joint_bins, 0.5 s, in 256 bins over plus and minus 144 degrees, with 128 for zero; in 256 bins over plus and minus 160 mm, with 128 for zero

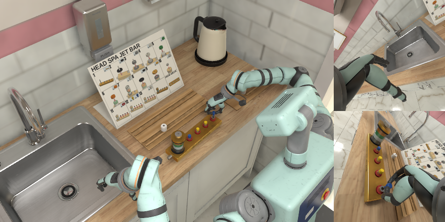R joints 79 66 -50 119 104 -77 42, 487 -107 61, 0 1 -100, 62 78 0, 3, tips 15 27 90, 15 48 91, 6 37 53. L joints 133 125 -77 115 136 -125 83, 356 478 272, 0 1 -100, -91 -42 -1, 81, tips 13 10 103, 18 -89 104, 3 -90 105. Torso joints 179. Base. Camera -89 690 1118, 50 -46 -73, -68 -73 -1

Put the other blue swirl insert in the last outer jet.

126 127 127 128 126 129 128 0 128 128 128 128 128 128 128 128 128 128 128 128 128 128 128 128 255 128 128 128 128 128 128 128 128 128 128 128 128 128
